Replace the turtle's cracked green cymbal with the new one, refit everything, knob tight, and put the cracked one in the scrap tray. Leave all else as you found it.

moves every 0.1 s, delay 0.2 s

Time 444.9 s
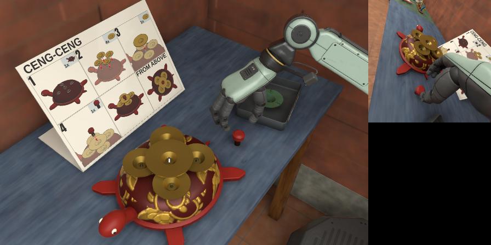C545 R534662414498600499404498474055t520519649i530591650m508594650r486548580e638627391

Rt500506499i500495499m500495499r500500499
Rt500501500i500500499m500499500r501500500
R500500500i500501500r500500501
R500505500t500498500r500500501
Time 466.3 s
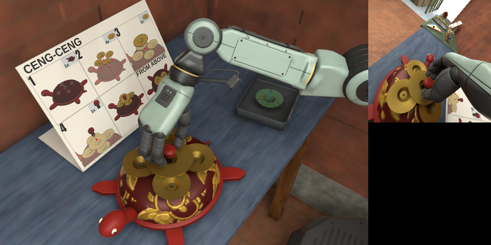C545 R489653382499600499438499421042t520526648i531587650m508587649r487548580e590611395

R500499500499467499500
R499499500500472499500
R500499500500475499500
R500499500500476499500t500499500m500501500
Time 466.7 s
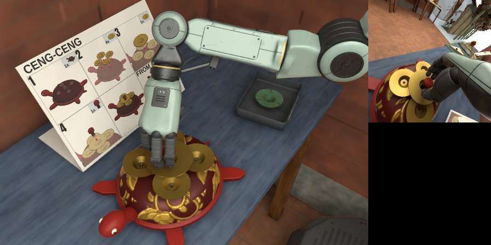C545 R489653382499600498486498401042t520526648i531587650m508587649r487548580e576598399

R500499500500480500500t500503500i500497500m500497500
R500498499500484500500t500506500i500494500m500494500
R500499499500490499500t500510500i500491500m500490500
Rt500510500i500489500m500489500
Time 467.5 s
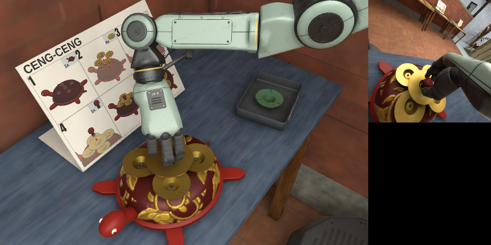C545 R489653381501600498526498404029t520531649i531580650m508580650r487548580e560579399

R500499499500506500500t502526491i499488496r500500496
R500499499500514500500t502527491i499485496m499488496r500500497
R501499498500519500500r500500497
R501499498500521500500t503527491r500500497
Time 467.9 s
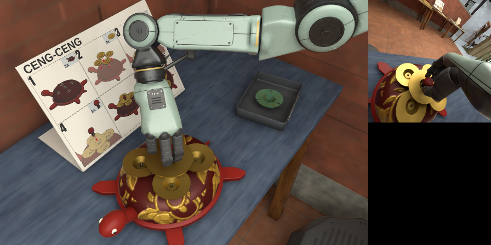C545 R489653382501600499520498402025t520535647i531579649m507579648r487548575e561581399

R500499499500522501500i497487496r500501497
R500499499500526501500
R500499499500531500500r500501497
R500499499500534500500
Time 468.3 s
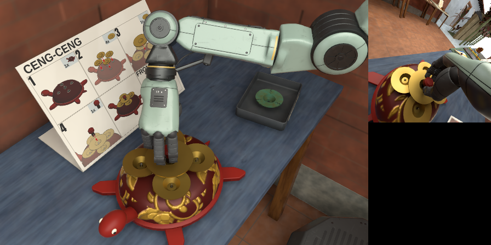C545 R489653382500600499488499401025t519534648i531578649m507578648r487549571e571594399

R500499499500536501500
R500500498500538501500t504528490r500502498
R500500498500538501500
R500500498500536501500
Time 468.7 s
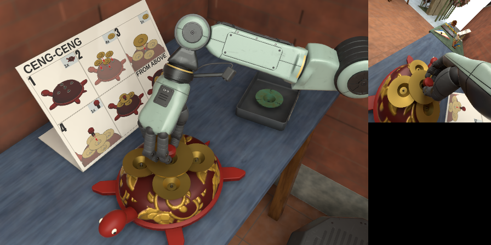C545 R489653382500600499440499420025t519534648i531578649m507577648r487550569e586607397

R499500499500535500500
R499499499500534500500
R499499499500534501500
R499499499501533501500
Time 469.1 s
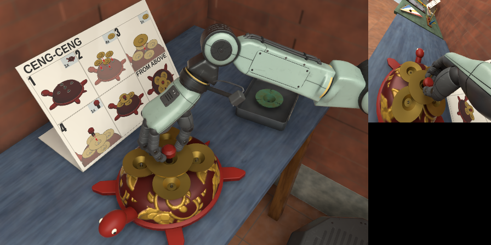C545 R490653382500600499407499463025t519534648i531578649m507578648r487551567e598615392

R499499499501533500500
R499500499501533500500
R499500499501533500500
R499500499500534500500
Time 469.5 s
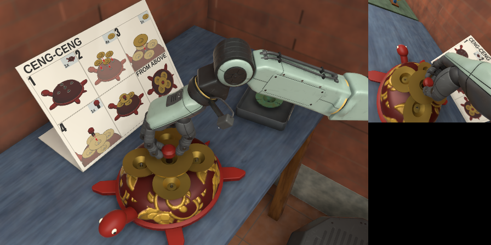C545 R490653382499600499401499512025t519534648i531578649m507578648r487551567e603618387

R499500500500535500500t505528490i498486496
R499500500501535500500
R498500500501537500500
R498500500501538500500
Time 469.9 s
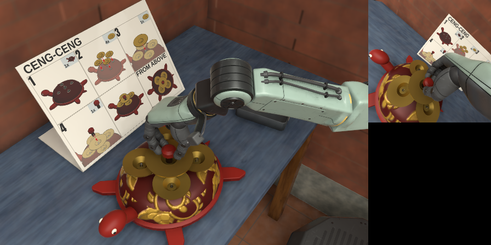C545 R490653381499600500419499559024t519534648i531578649m507577648r487551567e600616381

R499500500501539499500
R499500500500539499500
R499500500500537500500
R499500500501536500500
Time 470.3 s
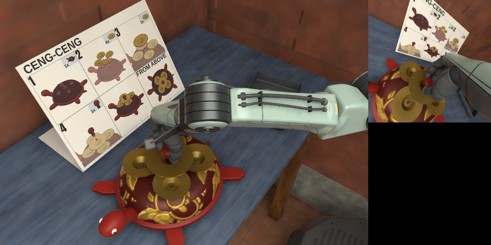C545 R490653381499600501464499593024t519535648i531578649m507578648r487551567e590609375

R499500501500532499500
R499500501500527499500
R499500501500523499500
R499500501500522499500t506528491
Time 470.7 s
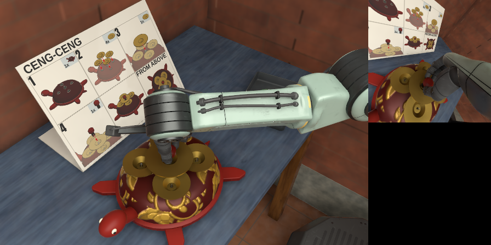C545 R490653381499600502514499599024t519535648i531578649m507578648r487551567e575597370

R500500501499521500500t505521494i498489497m500492497
R500500501499515500500t501507498i499496499m500497499
R500500501500508500500t499500500i500501500m500501500
Rt499500500
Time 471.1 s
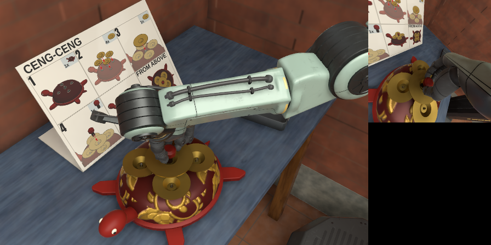C545 R490653380500600502543499590025t519534648i531578649m507578648r487551567e564584369

Rt500500499i500501500m500501500
Rt501500500i500501500m500501500
Rt501498500i500503500m500503500
Rt501493500i500507500m500507500r500499503
Rt501493500i499506500m501507501r500499506
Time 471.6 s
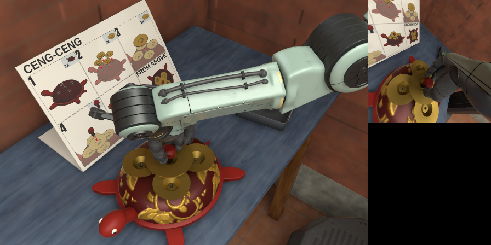C545 R490653381500600502547498588029t518532648i532580649m507580649r487551567e562580369

Rm501504501r500499506
R500500500500499500500t500499501r500499507
R500500500500492500500r500499506
R500500500500483500500r500498505
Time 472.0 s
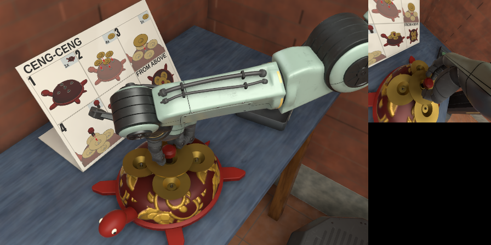C545 R490653381500600502547498588042t519525648i531586650m508587649r487550572e562580369

R501500501500480500500r500499503
R501500501500479500500
R501500500500477500500
R500500499500473500500
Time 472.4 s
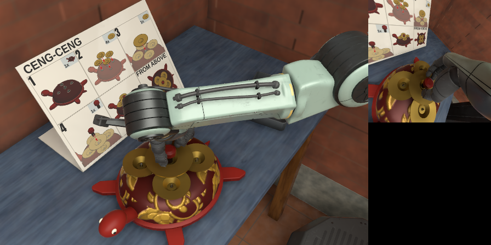C545 R490653381500600501528499596042t519525649i531587649m508586649r487548579e568590370

R500500499500468501500
R500500500500465501500
R501500501500463501500
R500501501500461501500
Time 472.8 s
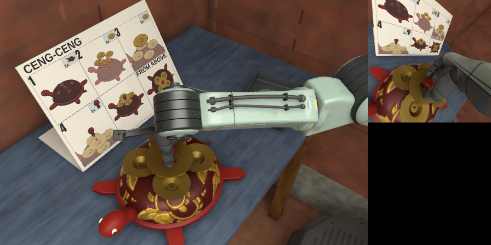C545 R490653381500600501487499599042t519526649i531587650m508586649r487548579e581602372

R500501500500461501500
R500500500500463500500
R500500500500464500500
R499501500499465501500
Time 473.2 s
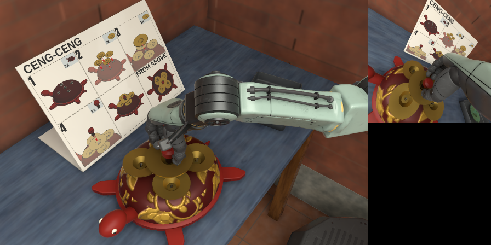C545 R490653381499600501435499576042t519526649i531587649m508586649r487548579e595613377

R499501500499466501500
R500500501499467501500
R500500501499468500500
R500500500499468500500
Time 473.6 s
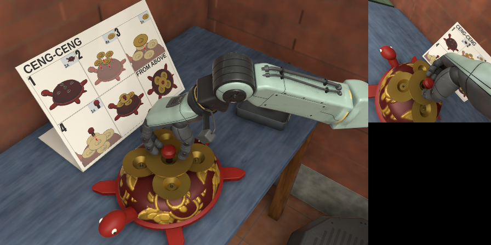C545 R490653381499600501405499532042t519526649i531587649m508586649r487548579e602617383

R499500500498468500500
R499500500498468500500
R500500500499467500500
R500500501499467500500
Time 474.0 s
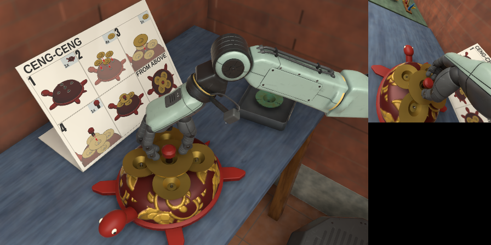C545 R490653382498600500402499483042t519526649i531587650m508586649r487548579e602617389

R500500501499466499500
R499499500499464499500
R499499500499463499500
R500500501499463499500
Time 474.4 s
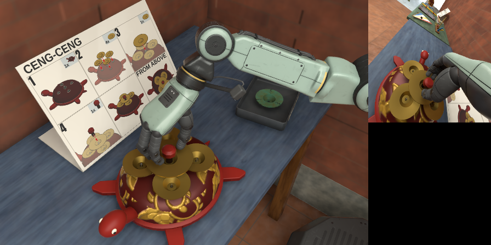C545 R490653382498600500423499437042t519526649i531587650m508586649r487548579e594613394

R500500500499463499500
R500499500499467499500
R500498500499472499500
R500499500500475499500
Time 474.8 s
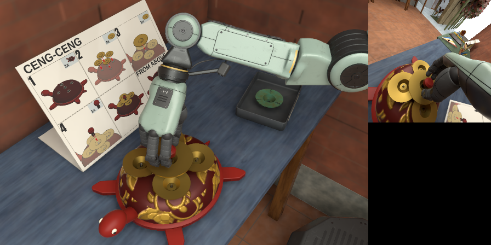C545 R489653382499600499469499405042t519526649i531587650m508586649r487548579e580602398

R500499500500475499500t500501500i500501500
R500499500500478499500t500504500i500497500m500497500
R500499500500483500500t500508500i500494500m500493500
R500499500500490500500t500510500i500490500m500490500
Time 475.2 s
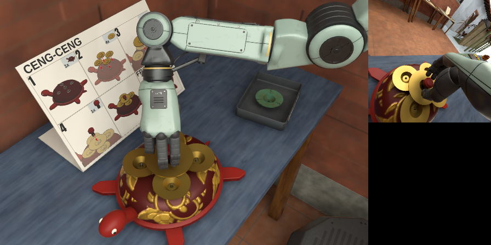C545 R489653381500600498509498400042t519526649i531587650m508586649r487548579e566588399

Rt500510500i500489500m500490500
Rt500503499i500501500m500501500
Rt501514495i499498498m500497497r500500498
Rt503526491i498493497m500491495r500500496
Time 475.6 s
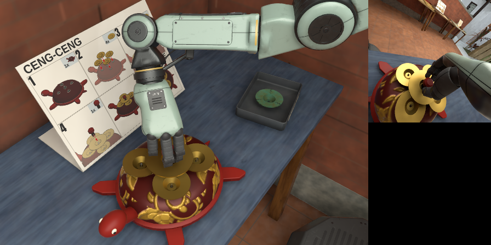C545 R489653381501600498526498403028t519532649i531579650m508579650r487548579e560580399

Rt503530490i498489497m499488495
R500499499500505500500t503530490i499487497m499486495r500500496
R500499498500514500500r500500497
R500499498500520500500r500500497
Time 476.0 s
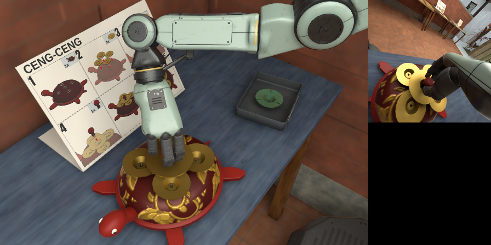C545 R489653382501600498526498403026t520534648i530579649m508579649r487549576e560580399

R501499498500522501500r500501497
R500499498500522501500
R500499499500526500500r500501497
R500499499500532500500
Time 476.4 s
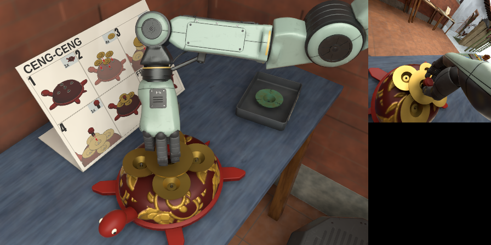C545 R489653382500600498500498400025t519534648i531578649m507578649r487549572e569592399

R500499499500535500500r500501497
R500500498500536501500
R500500498500538501500
R500499499500538501500r499501499
